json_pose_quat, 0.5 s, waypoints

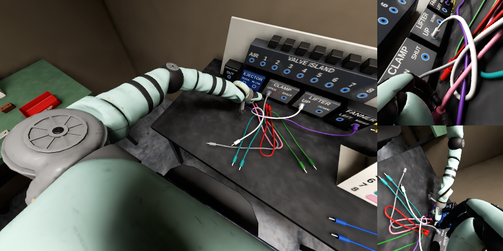R 362 -272 292, 34 -8 -94, 25 97 0, 13, tips 14 22 90, 14 58 91, 5 36 62. L 627 -23 6, 35 -2 -94, -61 75 -25, 8, tips 15 -25 90, 15 -54 92, 5 -36 63. Base. Head 30 56. Camera 97 34 540, 41 28 -87, 50 -87 -5
{"right": {"position": [0.362, -0.272, 0.292], "rotation": [0.174, 0.123, 0.977, -0.021], "gripper": 0.013, "thumb": [0.014, 0.022, 0.090], "index": [0.014, 0.058, 0.091], "middle": [0.005, 0.036, 0.062]}, "left": {"position": [0.627, -0.023, 0.006], "rotation": [0.163, -0.347, 0.920, -0.075], "gripper": 0.008, "thumb": [0.015, -0.025, 0.090], "index": [0.015, -0.054, 0.092], "middle": [0.005, -0.036, 0.063]}, "base": [0.000, 0.000, 0.000], "head": [0.522, 0.977]}

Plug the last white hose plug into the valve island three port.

{"right": {"position": [0.363, -0.272, 0.292], "middle": [0.006, 0.036, 0.062]}, "left": {"position": [0.628, -0.022, 0.005], "rotation": [0.164, -0.346, 0.921, -0.076], "gripper": 0.000, "thumb": [0.015, -0.030, 0.091], "index": [0.016, -0.047, 0.092]}}
